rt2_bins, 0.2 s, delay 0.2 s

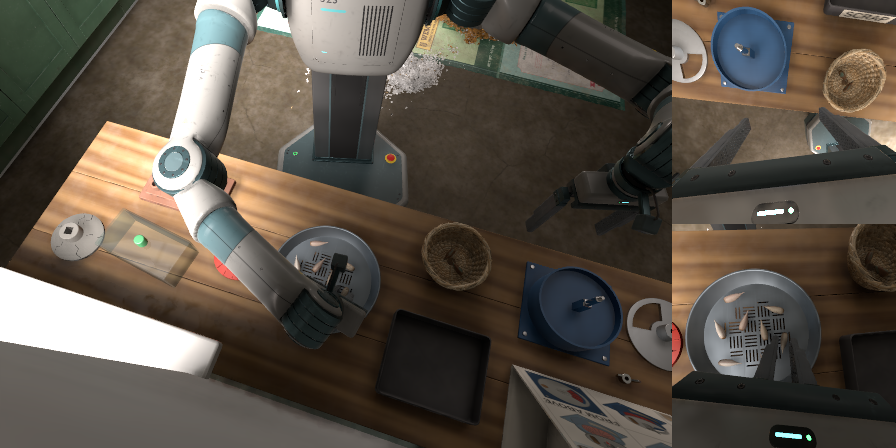R 649 0 32, -36 19 -91, 47 88 0, 21. L 521 433 158, 0 0 -100, 0 -100 0, 128. Base. Camera 847 -25 851, -40 1 -91, -4 100 2

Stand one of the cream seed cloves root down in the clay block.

0 128 128 128 128 128 128 214 128 128 128 128 128 128 0 128 128 128
